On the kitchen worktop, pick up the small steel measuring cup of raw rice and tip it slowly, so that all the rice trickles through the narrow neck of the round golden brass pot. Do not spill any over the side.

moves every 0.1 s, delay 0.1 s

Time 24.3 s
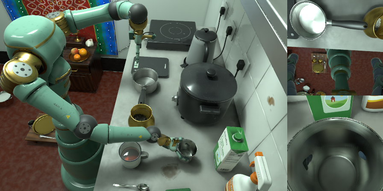C548 R545693348585550485482500402055t500467596i500533597e447653351 L494630426500600500491500400083t500550596i500451597e467609479

hold
Rt500526495i500460487
Rt500511499i500482498
Rt500499500i500501500
Rt500497500i500502500
Rt500495500i500504500
R498498501t500487500i500513500
Rt500485500i500514500
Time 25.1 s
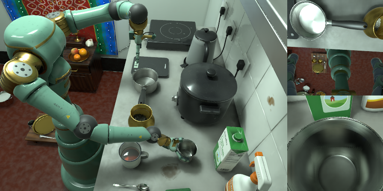C548 R545693348585550484482500402062t500464596i500537597e447653351 L494630426500600500491500400083t500550596i500451597e467609479

Rt500489500i500510500
Rt500496500
hold
hold
R495498501
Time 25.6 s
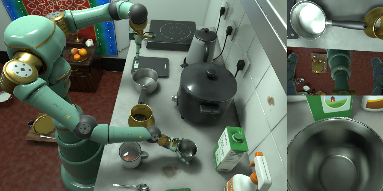C548 R545693348585550485482500402083t500450596i500550597e447653351 L494630426500600500491500400083t500550596i500451597e467609479

R490497502
R484492503
R478487504
R473480505
R470473505
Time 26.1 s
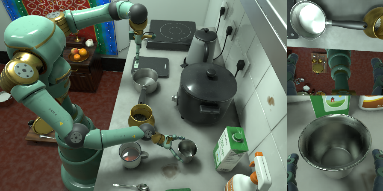C548 R537689349585550485482500402083t500450596i500550597e440657344 L494630426500600500491500400083t500550596i500451597e467609479

R470466506e481495475
R472461508
R475464507
R479470505
R485479504
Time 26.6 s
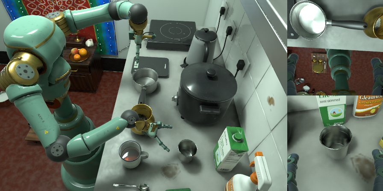C548 R523671352585550484482500402083t500450596i500550597e430655331 L494630426500600500491500400083t500550596i500451597e467609479

R491487503
R496493501
hold
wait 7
R498499501
hold
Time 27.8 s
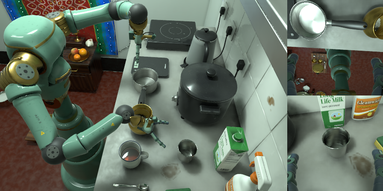C548 R520666352585550485482500402083t500450596i500550597e428653328 L494630426500600500491500400083t500550596i500451597e467609479

hold
hold
hold
hold
hold
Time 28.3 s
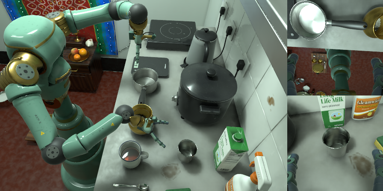C548 R520666352585550485482500402083t500450596i500550597e428653328 L494630426500600500491500400083t500550596i500451597e467609479

done
